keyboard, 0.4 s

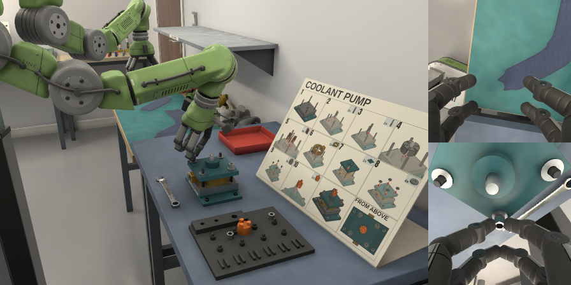R -72 383 880, -31 93 20, -47 3 -88, 7, tips 18 -11 145, 18 12 145, -18 5 143, -18 -5 143. L -281 311 1434, 0 100 0, 86 0 51, 55, tips 19 35 146, 18 -36 146, -18 -35 147, -18 35 146. Base. Camera 481, 0 38 93, 100 1 0

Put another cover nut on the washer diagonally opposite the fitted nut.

R> d9 w5 e47 x7
